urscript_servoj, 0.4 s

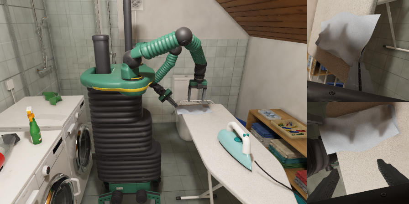R joints 25 61 53 102 -56 46 -38, 493 -61 1017, -1 14 -99, 100 2 0, 88. L joints -22 79 1 139 10 -84 -75, 383 108 897, 71 -11 -69, -70 -3 -71, 2. Torso joints 822. Base. Camera 123 -1332 1524, 5 92 -38, 100 -5 0
servoj([0.4417, 1.0594, 0.9245, 1.7820, -0.9751, 0.7948, -0.6654]) # right
rq_move(52) # right
servoj([-0.3765, 1.3853, 0.0184, 2.4270, 0.1717, -1.4670, -1.3054]) # left
rq_move(250) # left
set_torso([0.822])
set_base([0.000, 0.000, 0.0000])

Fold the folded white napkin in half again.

servoj([-0.3725, 1.3837, 0.0019, 2.4322, 0.1440, -1.4640, -1.3037]) # left
rq_move(255) # left
set_base([0.000, 0.000, -0.0002])
